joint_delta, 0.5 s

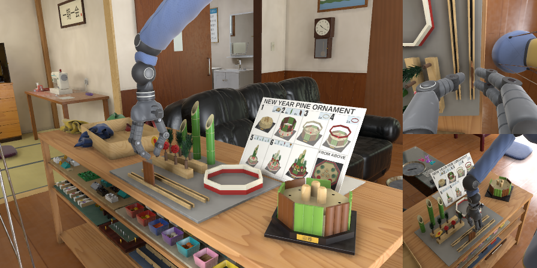R joints 83 23 -118 110 -63 -17 2, 589 -54 139, 1 0 -100, -99 14 -1, 20, tips 0 -22 177, 15 20 178, -15 20 178. Torso joints 933. Camera -19 -967 476, 66 71 -25, 73 -69 -4

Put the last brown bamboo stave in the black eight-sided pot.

R499486500500500502466501t500499500i500500500m500500500
